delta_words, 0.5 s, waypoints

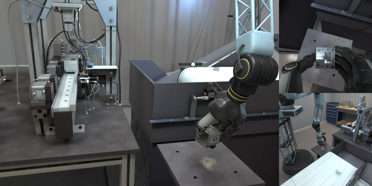R 261 368 699, -19 90 40, 90 0 44, 50, tips 0 -38 176, 30 35 178, 0 35 178, -30 35 178. Camera 484, 1 32 95, 100 -4 0

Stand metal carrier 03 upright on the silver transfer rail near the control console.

R left 159 up 106 near 32 cw 6 close 15t500514497i500493499m500493499r500493499
